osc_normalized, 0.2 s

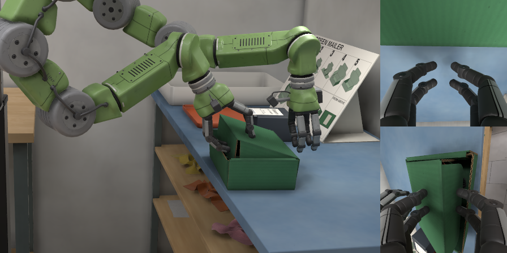R 491 -52 99, 55 0 -84, -84 1 -55, 50, tips 18 -36 146, 18 30 145, -18 30 145, -18 -36 147. L 683 12 69, 14 0 -99, 1 100 0, 24, tips 19 20 147, 18 -20 147, -18 -20 147, -18 20 146. Base. Camera 162 -1470 531, 15 95 -27, 99 -14 5

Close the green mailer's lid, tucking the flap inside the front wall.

[-0.004, 0.003, -0.078, 0.006, -0.072, -0.001, 0.14, 0.000, -0.007, 0.000, 0.000, 0.009, 0.003, 0.000, 0.012, 0.001, 0.000, -0.012, 0.000, -0.007, 0.000, 0.007, 0.000, 0.000, 0.000, 0.62, 0.000, 0.000, 0.000, 0.000, 0.000, 0.000, 0.000, 0.000, 0.000, 0.000, 0.000, 0.000, 0.000, 0.000, 0.000]
